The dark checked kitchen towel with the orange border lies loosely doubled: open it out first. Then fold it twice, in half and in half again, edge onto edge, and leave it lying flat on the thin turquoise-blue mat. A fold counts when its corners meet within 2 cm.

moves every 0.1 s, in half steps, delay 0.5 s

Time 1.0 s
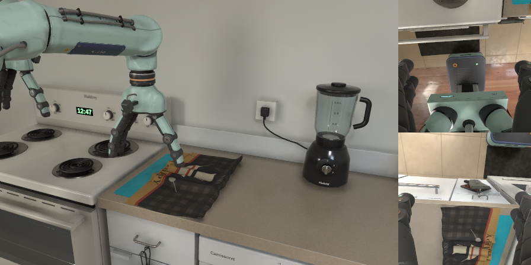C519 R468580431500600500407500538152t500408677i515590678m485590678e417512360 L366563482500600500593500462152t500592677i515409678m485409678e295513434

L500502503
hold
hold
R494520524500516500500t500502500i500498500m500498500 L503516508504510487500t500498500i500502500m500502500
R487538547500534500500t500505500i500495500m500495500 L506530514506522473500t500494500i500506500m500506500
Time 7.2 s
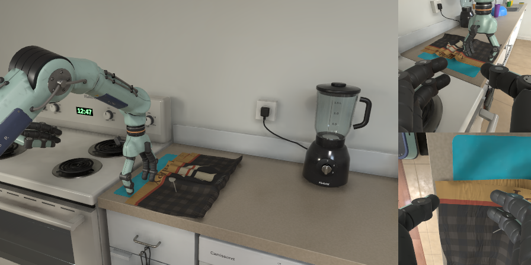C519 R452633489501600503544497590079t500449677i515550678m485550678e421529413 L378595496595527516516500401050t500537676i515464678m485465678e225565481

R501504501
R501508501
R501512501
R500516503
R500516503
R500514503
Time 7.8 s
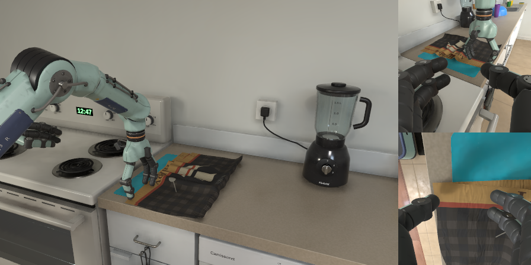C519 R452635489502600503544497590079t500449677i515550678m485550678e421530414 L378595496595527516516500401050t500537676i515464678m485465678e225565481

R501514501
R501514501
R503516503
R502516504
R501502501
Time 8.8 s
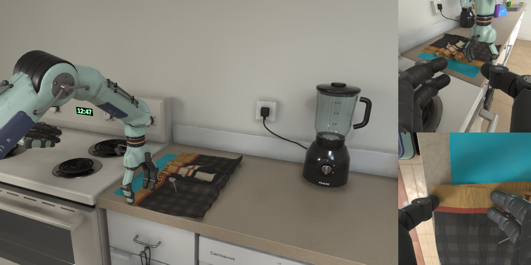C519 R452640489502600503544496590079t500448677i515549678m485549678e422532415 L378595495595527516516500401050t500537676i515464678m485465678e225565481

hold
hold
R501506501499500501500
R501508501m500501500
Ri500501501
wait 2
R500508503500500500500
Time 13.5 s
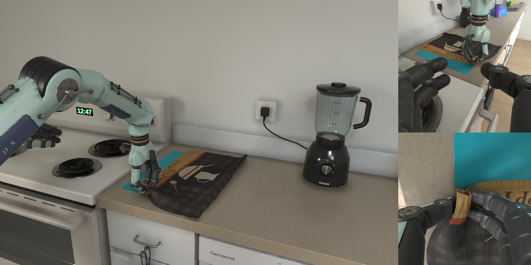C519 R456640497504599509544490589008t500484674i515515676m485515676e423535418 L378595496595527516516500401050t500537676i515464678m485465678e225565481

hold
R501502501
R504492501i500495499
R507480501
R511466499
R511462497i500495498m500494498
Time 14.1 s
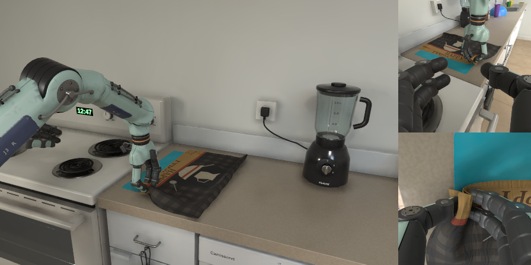C519 R456640498505599509544490589005t500487674i515514676m485514676e423536418 L378595496595527516516500401050t500537676i515464678m485465678e225565481

R510464498i500495498
R508470500
R506484503
R503496503t500506498
hold
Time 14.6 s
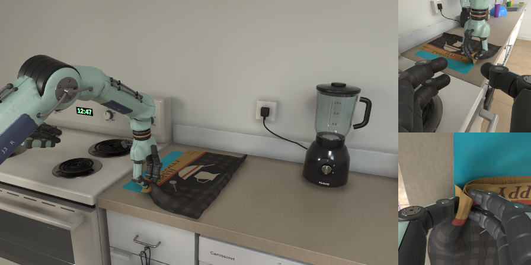C519 R458634497505599509543490589003t500488674i515513676m485514676e422533416 L378595496595527516516500401050t500537676i515464678m485465678e225565481

hold
hold
hold
R497516503
R493528502499500501500
R489538501497500503500
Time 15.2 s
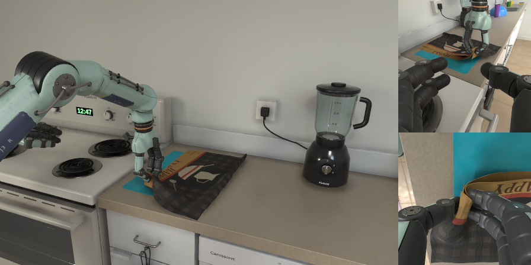C519 R459629497505599509544490589003t500488674i515513676m485514677e422532415 L378595496595527516516500401050t500537676i515464678m485465678e225565481

R489542501
R490540502496500502500
R492532503
R494522503t500503499i500497499m500496499
R499512501t500497502i500502501m500501501
R501506499499500501500t500492503i500506502m500505502
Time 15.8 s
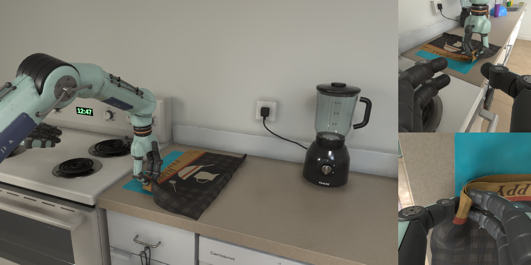C519 R457634497503600508544491590003t500488674i515513676m485514677e423534417 L378595496595527516516500401050t500537676i515464678m485465678e225565481

R500504497t500493502
R500504497496500502500t500490501i500509501m500507500
R498504496t500495501i500505501m500503500
R499504499t500493501i500506501m500504500
R497504497499500501500
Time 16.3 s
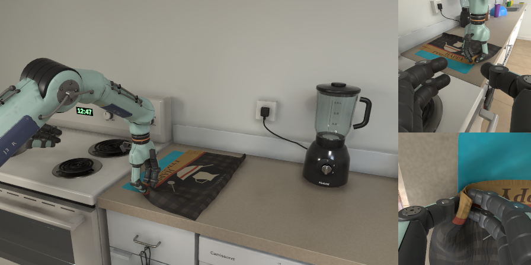C519 R455640497503600507544493590004t500487675i515513676m485514677e422536418 L378595496595527516516500401050t500537676i515464678m485465678e225565481

R498504496t500491500i500508500m500505500
R498504496497500500500t500495500i500505500m500502500
R498504496497500500500t500493500i500507500m500504500
R497504497t500495500i500503500m500503500
R500504497499500501500t500492500i500506500m500507500
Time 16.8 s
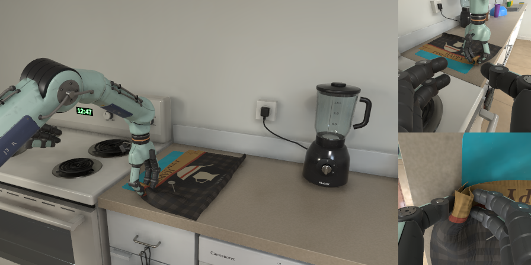C519 R455640495502600505544495590020t500477677i515521678m485520678e422536418 L378595496595527516516500401050t500537676i515464678m485465678e225565481

R500504497t500495500i500504500
R500504497i500507500m500509500
R497504497t500501500i500506500m500508500
R497504497t500498500i500509500m500511500
R498504496t500499500
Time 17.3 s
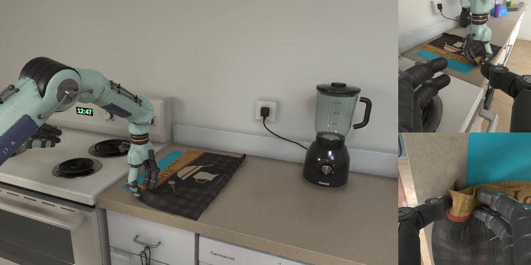C519 R454640494501600503544497590038t500467677i515529678m485526678e422535418 L378595496595527516516500401050t500537676i515464678m485465678e225565481

R498504496499500501500t500495500i500508500m500509500
R498504496m500505500
R499504499t500493499i500507499m500507499
R499500499i500507499m500507499
R500488500t500496500m500506500
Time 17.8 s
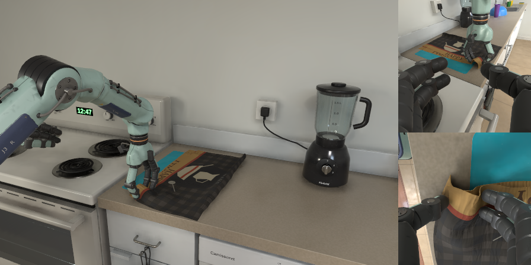C519 R453640492501600503544497590051t500464677i515537678m485537678e422534417 L378595496595527516516500401050t500537676i515464678m485465678e225565481

R501474501499504499500t500500501i500499501m500500501
R503464506497520500500i500495501m500495501
R505464513499536501500t500503500
R506476517499552501500i500495500m500495500
R508488518499560501500t500504500i500495500m500495500
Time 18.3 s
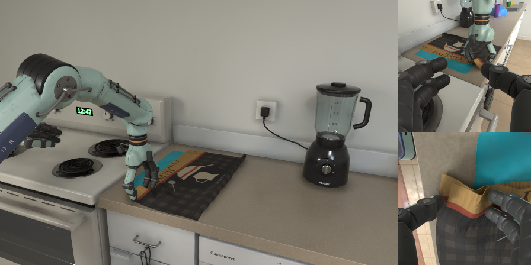C519 R452639491500600502544498590070t500456676i515548677m485548677e422533416 L378595496595527516516500401050t500537676i515464678m485465678e225565481

R508492518499564501500t500503500i500495500m500495500
R509492519500564500500t500504500i500495500m500495500
R509494519500562500500t500503500i500495500m500495500
R508494518499562501500t500503500i500498500m500498500
R509494519499564501500t500507498i500495499m500495499
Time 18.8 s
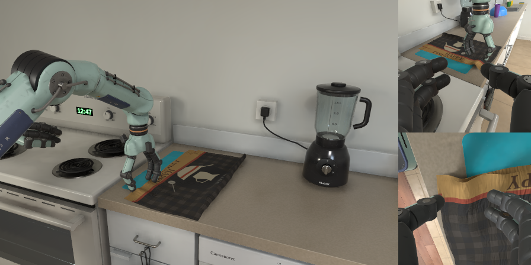C519 R453631493501600501568499573063t500458677i515543678m485544678e419532418 L378595496595527516516500401050t500537676i515464678m485465678e225565481

R508494518500564500500t500503500i500497500m500497500
R508492518500564500500t500503500i500495500m500495500
R508492518500562500500i500499500m500499500
R509494517499556501500t500506499i500496499m500496499
R506496514499546501500t500502500i500498500m500498500
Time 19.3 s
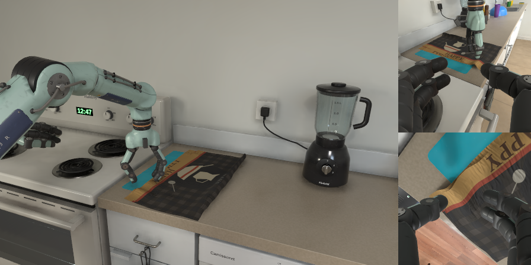C519 R455628497500600500597500524052t500463677i515537678m485538678e416536423 L378595496595527516516500401050t500537676i515464678m485465678e225565481

R505500510500526500500t500502500i500498500
Rt500505499i500495500m500495500
Rt500499500i500499500m500499500
hold
hold
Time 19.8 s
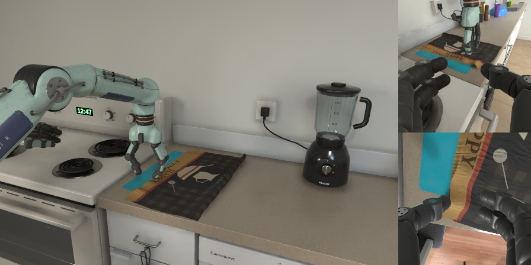C519 R457626501499600500595501469041t500469676i515532677m485533677e414540427 L378595496595527516516500401050t500537676i515464678m485465678e225565481

R489508488503492497500t500503501i500497501m500497501
R478514474508484494500t500507500i500493500m500493500
R467516462510478492500t500504500i500496500m500494500
R464518456511474491500t500505500i500495500m500495500
R464522456511472491500t500501500i500499500m500499500
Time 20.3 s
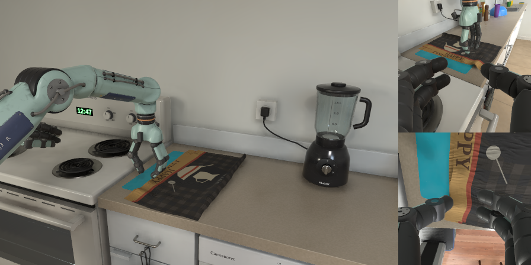C519 R457625501500600500593500463039t500469676i515530678m485530678e413540428 L378595496595527516516500401050t500537676i515464678m485465678e225565481

R462524455509474490500t500503499i500497499m500498499
R470530465508478491500t500501500i500499500m500498500
R483534480504488496500m500499500
R494534495501494499500t500504499i500497499m500497499
R500530500t500509497i500493498m500493498
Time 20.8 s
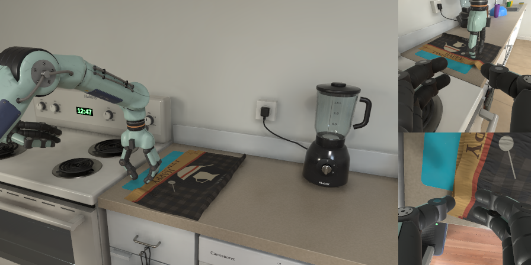C519 R450629493505600508598497479027t500475676i515524678m485524678e409524415 L378595496595527516516500401050t500537676i515464678m485465678e225565481

R500522500t500501500i500498500m500498500
R500512503t500501500i500499500m500499500
Rt500496502i500502501m500502501
hold
Ri500501501
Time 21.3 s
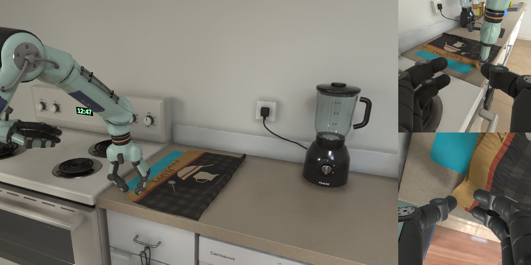C519 R445635487509599514599492492023t500477676i515523678m485522678e408519410 L378595496595527516516500401050t500537676i515464678m485465678e225565481

R501504501
R501510501
R501518501
R501518501
R501512501
hold
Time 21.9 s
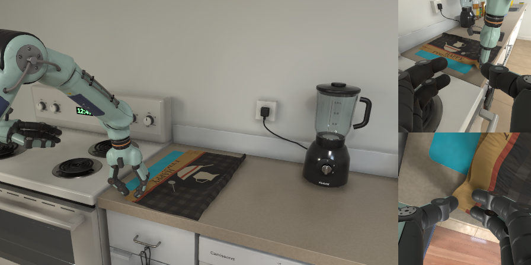C519 R445638487509599514599492492019t500478676i515521678m485520678e408520411 L378595496595527516516500401050t500537676i515464678m485465678e225565481

Rm500501501
R503508503t500499501
hold
Rt500498501
hold
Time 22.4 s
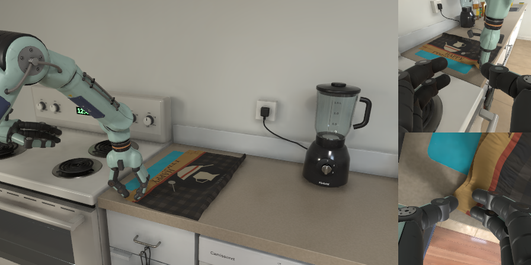C519 R445640487509599514599492492019t500479676i515521678m485520678e409521412 L378595496595527516516500401050t500537676i515464678m485465678e225565481

hold
R503508503500500503500
hold
Rt500497501
Rm500502501
hold
R501508501500502500500t500496501i500502500m500504501
R503506500500506500500t500494501i500503500m500506501
R506506500500510500500t500495501i500502500m500505501
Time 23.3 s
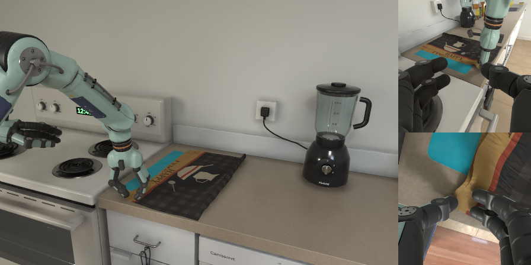C519 R445640487508599514599493492020t500478676i515521678m485520678e410521412 L378595496595527516516500401050t500537676i515464678m485465678e225565481

R508506500500510503500t500492501i500504500m500508501
R508506500500510503500t500495501i500501500m500506501
R508506500500508503500t500492500i500504500m500509500
R507506498500508503500t500495500i500502500m500506500
R507506498500508500500t500492500i500505500m500509500
R507506498500508500500t500494500i500503500
R507506498t500492500i500506500m500510501
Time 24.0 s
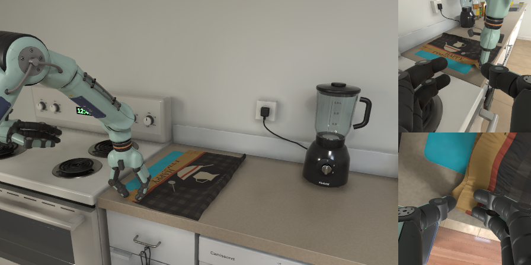C519 R446639486508599514599494487026t500474677i515523678m485523678e409521412 L378595496595527516516500401050t500537676i515464678m485465678e225565481

R508506500500506503500i500504500
R508506500500506503500t500491500i500506500m500510500
R507506498500506500500m500508500
R508506497500504500500i500506500m500510500
R507504498501504501500t500499500i500505500m500508500
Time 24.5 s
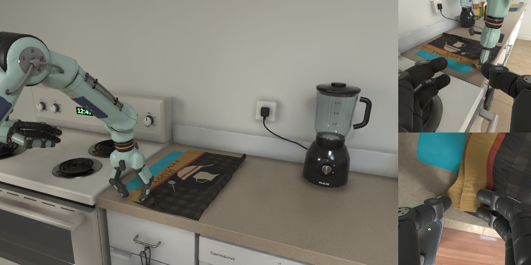C519 R447640486508599514598495480041t500467677i515528678m485532678e409521412 L378595496595527516516500401050t500537676i515464678m485465678e225565481

R507504498500504503500t500498500i500506500m500508500
R507504498499504501500t500499501
Rt500500501
Rt500501500m500501501
Rm500499501
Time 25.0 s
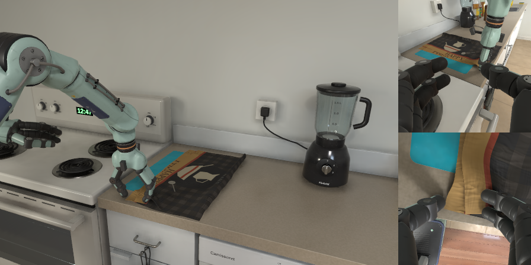C519 R449640485507599513597496475060t500457676i515536678m485542678e410521412 L378595496595527516516500401050t500537676i515464678m485465678e225565481

Rm500497501
Rm500497501
R500502503m500496501
R500490503m500496500
R507476504t500499500i500501500
R529466510493500505500
R550464516485500508500t500498500i500502500
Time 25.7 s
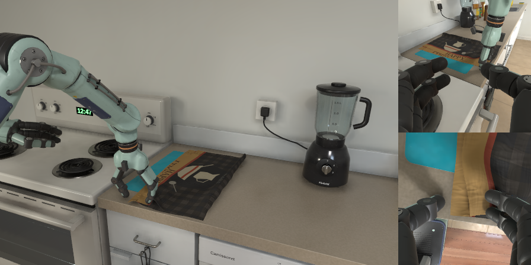C519 R450640484507599513596497473064t500457677i515541678m485546678e410522412 L378595496595527516516500401050t500537676i515464678m485465678e225565481

R560476520481500509500m500501500
R556486518482500511500
R535494512
R514500505
hold
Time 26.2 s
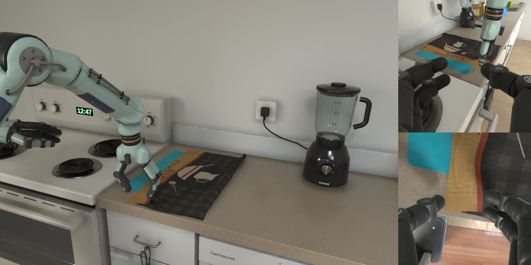C519 R453633485505599510596498473063t500457677i515542678m485543678e411521411 L378595495595527516516500401050t500537676i515464678m485465678e225565481

hold
hold
hold
R487510488499504499500m500499500
R476518476499508499500
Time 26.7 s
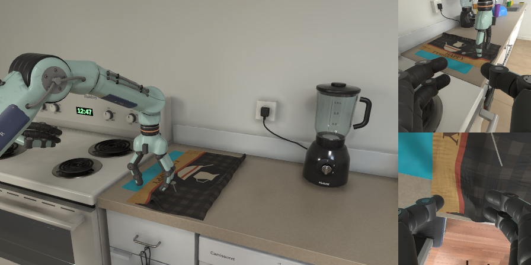C519 R462630487500600500596501474065t500456677i515543678m485543678e417532419 L378595495595527516516500401050t500537676i515464678m485465678e225565481

R478526480499506499500
R490532491
R497534497
R500528500
R500514503
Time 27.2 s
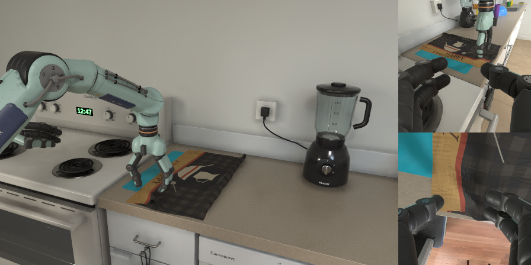C519 R460632485500600500596500471065t500456677i515543678m485543678e415529417 L378595496595527516516500401050t500537676i515464678m485465678e225565481

hold
hold
R501504501
hold
R501508501
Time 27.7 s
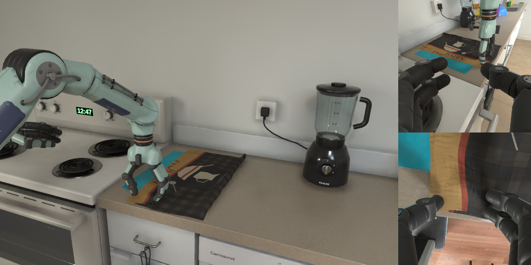C519 R458638483501600499595499470065t500456677i515543678m485543678e415529418 L378595496595527516516500401050t500537676i515464678m485465678e225565481

R500514503
R500518503
R501514501
R501510501
Rt500501500
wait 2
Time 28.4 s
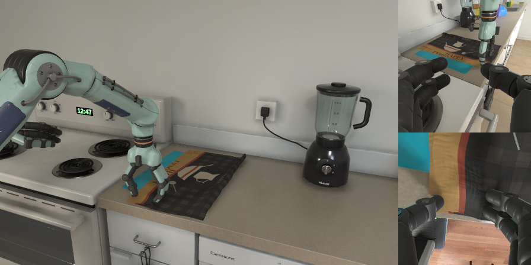C519 R458639483501600499595499470065t500456677i515543678m485543678e415530418 L378595496595527516516500401050t500537676i515464678m485465678e225565481

R504508501t500503500i500497500m500498500
R507508501t500505500m500496500
R507508501t500509499i500493499m500493499
R507508501t500513497i500490498m500490498
R507508501t500512498i500490499m500490499
R507508498t500510498i500491499m500491499
R507506498t500508499i500493499m500492499
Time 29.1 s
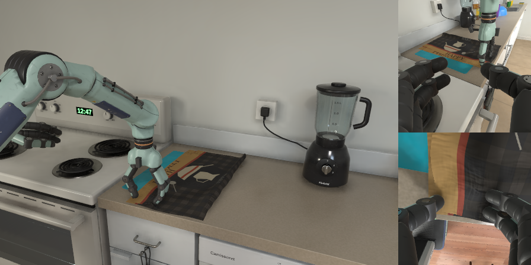C519 R458640483501600500595499470062t500457677i515541678m485541678e415530418 L378595496595527516516500401050t500537676i515464678m485465678e225565481

R507506498t500508499i500493499m500492499
R507506501499500499500t500507499i500494499m500492499
R507506501t500506500i500495500m500493500
R507506501t500505500i500495500m500494500
R508506500t500505500i500495500m500494500
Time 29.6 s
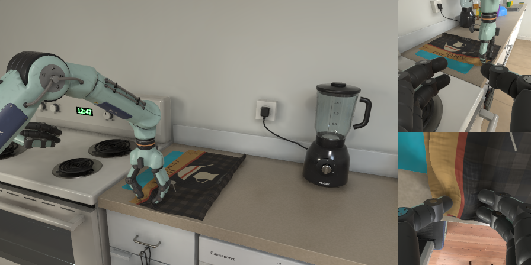C519 R460640482501600500595499470035t500472674i515528676m485530677e416531418 L378595496595527516516500401050t500537676i515464678m485465678e225565481

R508506500t500505499i500495500m500494499
R508506500500500497500t500506499i500495499m500494499
R508506500t500506499i500495499m500495499
R508506500i500495499m500496499
R508508500t500505499i500495499m500496499
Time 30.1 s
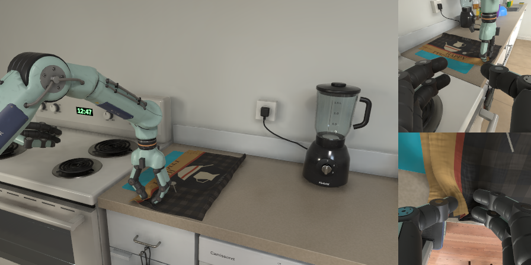C519 R462640482501600499595499470019t500479674i515521676m485521676e417531418 L378595496595527516516500401050t500537676i515464678m485465678e225565481

R510508498i500495499
R510508498m500496499
R508508500t500504499i500495499
R508506500m500497500
R508506500499500499500
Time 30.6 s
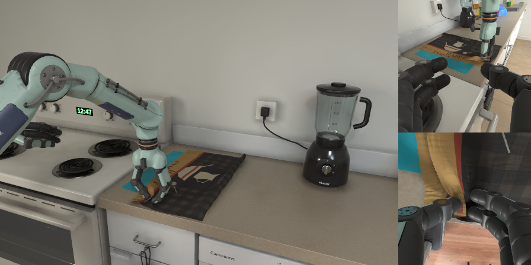C519 R463640482502600500595498470010t500484673i515517676m485516676e417531418 L378595496595527516516500401050t500537676i515464678m485465678e225565481

R510506501t500504500
R507506501i500496499m500497499
Rt500504499
R504508501t500505499i500495499m500496499
hold
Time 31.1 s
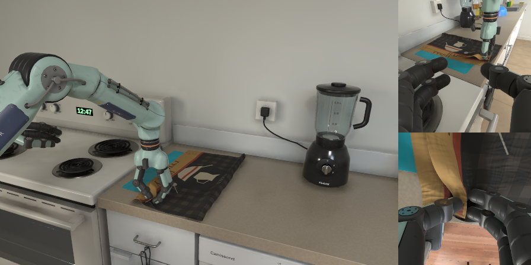C519 R465640481502600499595498470006t500486673i515515676m485513676e418531418 L378595496595527516516500401050t500537676i515464678m485465678e225565481

hold
Rt500505498i500495499m500495499
R503506500
R506496500
R510482501t500506498i500494498
R513468501i500495499m500496499
R516462501i500496499m500496499
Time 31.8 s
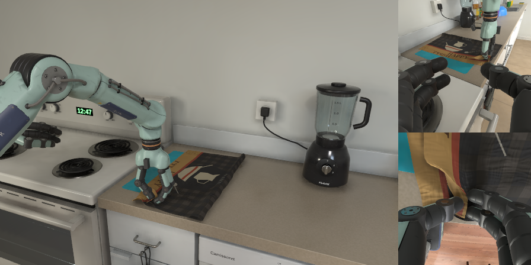C519 R466640481503600499595497470004t500487674i515514676m485513676e418532418 L378595496595527516516500401050t500537676i515464678m485465678e225565481

R516462501t500504499i500496499
R514470499
R507484501m500496499
Rt500505499i500496499
hold
